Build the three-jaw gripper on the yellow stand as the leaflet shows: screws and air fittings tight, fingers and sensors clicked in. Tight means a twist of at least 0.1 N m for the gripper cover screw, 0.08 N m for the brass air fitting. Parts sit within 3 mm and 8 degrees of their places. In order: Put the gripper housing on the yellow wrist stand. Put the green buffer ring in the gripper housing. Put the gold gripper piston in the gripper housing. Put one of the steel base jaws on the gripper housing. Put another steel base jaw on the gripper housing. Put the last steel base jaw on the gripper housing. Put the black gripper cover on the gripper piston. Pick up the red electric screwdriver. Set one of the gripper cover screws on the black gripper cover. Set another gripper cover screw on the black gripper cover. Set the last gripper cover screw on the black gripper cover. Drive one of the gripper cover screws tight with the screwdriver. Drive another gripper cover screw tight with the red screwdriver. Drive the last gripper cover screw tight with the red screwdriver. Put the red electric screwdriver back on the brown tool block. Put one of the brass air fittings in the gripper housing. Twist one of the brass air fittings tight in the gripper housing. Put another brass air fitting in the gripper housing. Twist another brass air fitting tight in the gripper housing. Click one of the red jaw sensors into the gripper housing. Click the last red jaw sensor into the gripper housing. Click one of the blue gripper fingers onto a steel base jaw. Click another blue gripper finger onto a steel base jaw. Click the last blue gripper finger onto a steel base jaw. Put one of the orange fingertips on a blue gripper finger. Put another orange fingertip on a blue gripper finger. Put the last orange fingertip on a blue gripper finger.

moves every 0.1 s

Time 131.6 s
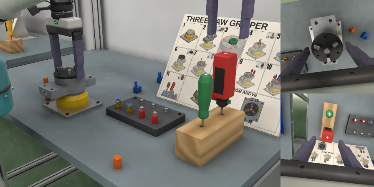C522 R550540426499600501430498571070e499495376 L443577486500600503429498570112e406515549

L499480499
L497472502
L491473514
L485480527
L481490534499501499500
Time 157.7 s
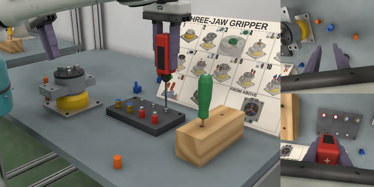C522 R518568458499600501430498571042e502506385 L421576528524594478432533566036e331518554

hold
hold
hold
R500501500
hold
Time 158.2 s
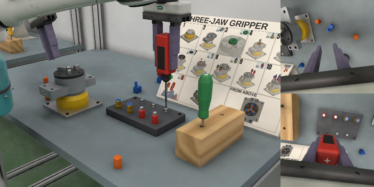C522 R518568458499600501430498571042e502506385 L421576528524594478432533566036e331518554

hold
hold
hold
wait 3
R500500500
hold
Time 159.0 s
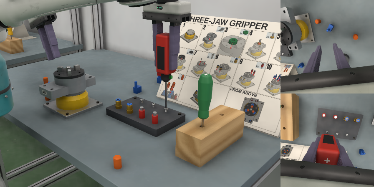C522 R518568458499600501430498571042e502506385 L421576528524594478432533566036e331518554

hold
hold
R501501500
hold
hold
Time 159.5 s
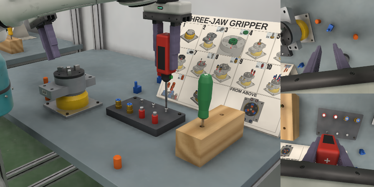C522 R518568458498600501430498571042e502506385 L421576528524594478432533566036e331518554

hold
hold
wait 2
R500500500
hold
R500501500
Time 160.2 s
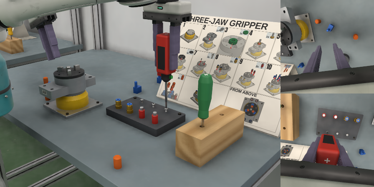C522 R518568458499600501430498571042e502506386 L421576528524594478432533566036e331518554

hold
hold
hold
R500500500
hold
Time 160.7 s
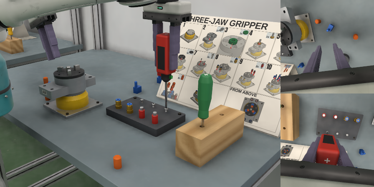C522 R518568458499600501430498571042e502506385 L421576528524594478432533566036e331518554

R500501500
hold
hold
hold
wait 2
R500500500
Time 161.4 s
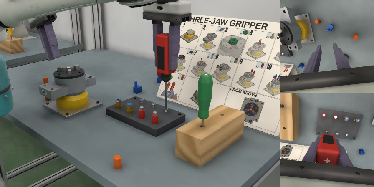C522 R518568458499600501430498571042e502506385 L421576528524594478432533566036e331518554

hold
hold
R500501500
hold
hold
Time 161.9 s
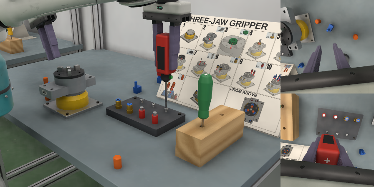C522 R518568458499600501430498571042e502506385 L421576528524594478432533566036e331518554

hold
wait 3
R500500500
hold
hold
R500501500
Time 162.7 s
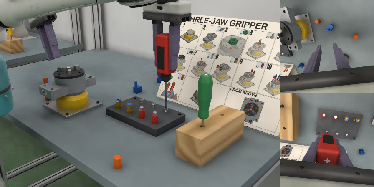C522 R518568458499600501430498571042e502506385 L421576528524594478432533566036e331518554

hold
hold
hold
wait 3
R500500500
hold
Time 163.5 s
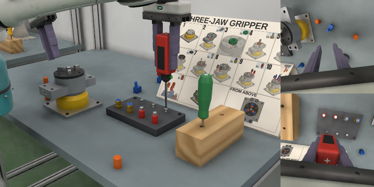C522 R518568458499600501430498571042e502506385 L421576528524594478432533566036e331518554

hold
R501501500
hold
R500501500
hold
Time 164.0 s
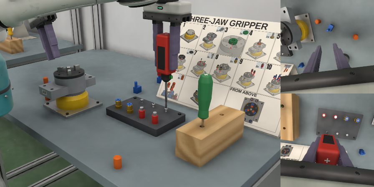C522 R518568458499600501430498571042e502506385 L421576528524594478432533566036e331518554

hold
hold
R500500500500503500500
R500500500500506500500
R500500500500507500500
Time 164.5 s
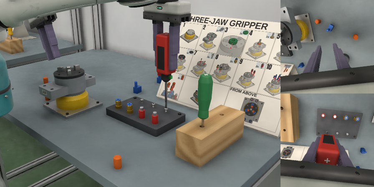C522 R518568458499600501434498575042e502506385 L421576528524594478432533566036e331518554

R500500500500507500500
R500500500500507500500
R500500500500507500500
R500500500500507500500
R500500500500507500500
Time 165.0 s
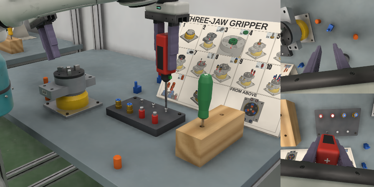C522 R518568458499600502445498583042e502506385 L421576528524594478432533566036e331518554

R500500500500507500500
R500500500500506500500
R500500500500506500500
R500500500500507500500
R500500500500507500500
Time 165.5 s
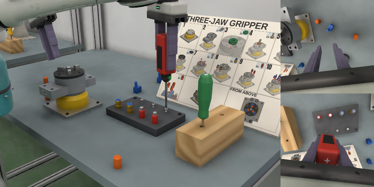C522 R518568458499600502456498590042e502506385 L421576528524594478432533566036e331518554

R500500501500507500500
R500500501500507500500
R500500500500507500500
R500500500500507500500
R500501500500507500500
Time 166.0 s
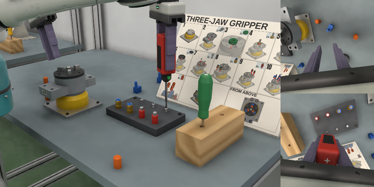C522 R518568458499600502468498595042e502506386 L421576528524594478432533566036e331518554

R500500500500507500500
R500500500500506500500
R500500500500506500500
R500500500500507500500
R500500500500507500500
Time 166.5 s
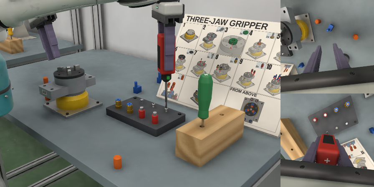C522 R518568458500600502480498598042e502506386 L421576528524594478432533566036e331518554

R500500500500507500500
R500501500500507500500
R500500500500507500500
R500500500500507500500
R500500500500507500500
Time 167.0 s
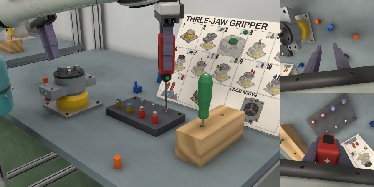C522 R518568458500600502494498600042e502506386 L421576528524594478432533566036e331518554

R500500500500507500500
R500500500500506500500
R500500500500506500500
R500501500500507500500
R500500500500507500500
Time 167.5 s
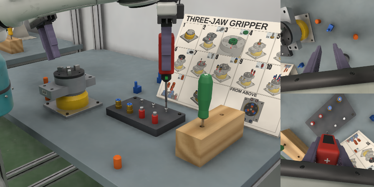C522 R518568458500600502506498600042e502506386 L421576528524594478432533566036e331518554

R500500500500507500500
R500500500500507500500
R500500500500507500500
R500500500500507500500
R500500500500507500500
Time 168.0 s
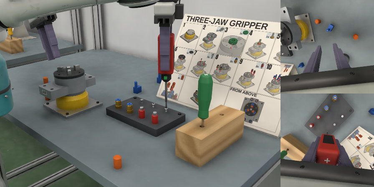C522 R518568459500600502520498598042e502506386 L421576528524594478432533566036e331518554

R500501500500507500500
R500500500500506500500
R500500500500506500500
R500500500500507500500
R500500500500507500500
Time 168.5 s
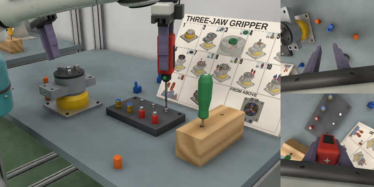C522 R518568459501600502532498595042e502506386 L421576528524594478432533566036e331518554

R500500500500506500500
R500500500500504500500
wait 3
R500501500
R500502500
hold
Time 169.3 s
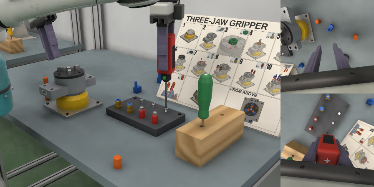C522 R518568459501600502536498593042e502506386 L421576528524594478432533566036e331518554

hold
hold
R500503500
hold
R500502500
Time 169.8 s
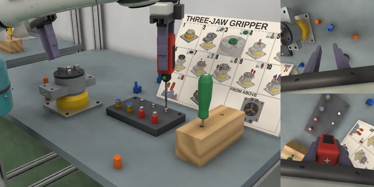C522 R518568459501600502536498593042e502506386 L421576528524594478432533566036e331518554

hold
hold
hold
hold
R500503500
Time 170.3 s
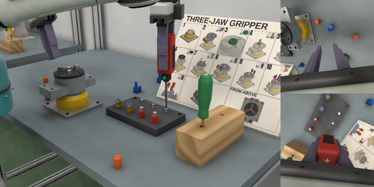C522 R518568459501600502536498593042e502506386 L421576528524594478432533566036e331518554

hold
R500502500
hold
hold
hold
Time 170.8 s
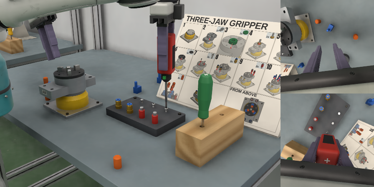C522 R518568459501600502536498593042e502506386 L421576528524594478432533566036e331518554

R500501500
R500500500
hold
R500499500
hold
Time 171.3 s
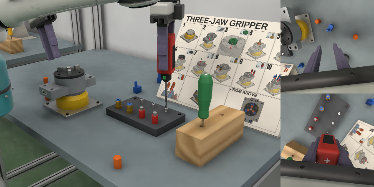C522 R518568459501600502536498593042e502506386 L421576528524594478432533566036e331518554

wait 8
R500500500
hold
hold
hold
hold
hold
hold
hold
R500499500
hold
hold
hold
hold
hold
hold
hold
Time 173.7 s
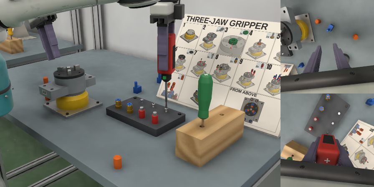C522 R518568459501600502536498593042e502506386 L421576528524594478432533566036e331518554

R500500500
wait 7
R500499500
R500498500
R500497500
hold
R499497500
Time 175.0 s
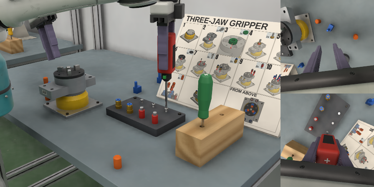C522 R518567459501600502536498593042e502506386 L421576528524594478432533566036e331518554

R500496500
R500496500
R500497501
R500497501
R500497500
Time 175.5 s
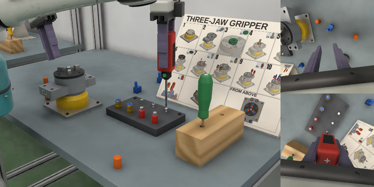C522 R518566459501600502536498593042e502506386 L421576528524594478432533566036e331518554

R500497500
R500497500
R500497500
R500497500
R500497500
